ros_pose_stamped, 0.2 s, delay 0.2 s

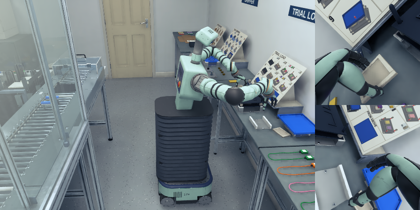R 474 -290 141, 0 1 -100, 85 52 1, 76, tips 13 -5 104, 18 83 105, 3 84 105. L 476 207 61, 2 1 -100, -99 -13 -2, 53, tips 13 -5 105, 18 -70 105, 3 -71 105. Base. Camera -231 -1599 877, 1 88 -47, 100 -3 -3
right_pose: {position: {x: 0.4740, y: -0.2901, z: 0.1413}, orientation: {x: 0.489, y: 0.872, z: 0.004, w: 0.000}}
right_gripper: {position: 0.0757}
right_thumb: {thumb_x: 0.0130, thumb_y: -0.0047, thumb_z: 0.1044}
right_index: {index_x: 0.0179, index_y: 0.0834, index_z: 0.1051}
right_middle: {middle_x: 0.0034, middle_y: 0.0838, middle_z: 0.1054}
left_pose: {position: {x: 0.4756, y: 0.2068, z: 0.0609}, orientation: {x: -0.753, y: 0.658, z: -0.006, w: 0.009}}
left_gripper: {position: 0.0531}
left_thumb: {thumb_x: 0.0130, thumb_y: -0.0049, thumb_z: 0.1048}
left_index: {index_x: 0.0181, index_y: -0.0704, index_z: 0.1055}
left_middle: {middle_x: 0.0032, middle_y: -0.0708, middle_z: 0.1052}
base: {forward: 0.0000, left: 0.0000, turn_left: 0.000}

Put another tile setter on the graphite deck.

right_pose: {position: {x: 0.4739, y: -0.2902, z: 0.1417}, orientation: {x: 0.489, y: 0.872, z: 0.003, w: 0.000}}
right_gripper: {position: 0.0759}
right_thumb: {thumb_x: 0.0128, thumb_y: -0.0049, thumb_z: 0.1042}
right_index: {index_x: 0.0180, index_y: 0.0835, index_z: 0.1051}
right_middle: {middle_x: 0.0035, middle_y: 0.0840, middle_z: 0.1054}
left_pose: {position: {x: 0.4543, y: 0.1701, z: 0.0975}, orientation: {x: -0.576, y: 0.817, z: -0.005, w: 0.005}}
left_gripper: {position: 0.0386}
left_thumb: {thumb_x: 0.0137, thumb_y: -0.0205, thumb_z: 0.1039}
left_index: {index_x: 0.0177, index_y: -0.0601, index_z: 0.1047}
left_middle: {middle_x: 0.0033, middle_y: -0.0647, middle_z: 0.1044}
base: {forward: 0.0000, left: -0.0002, turn_left: 0.000}
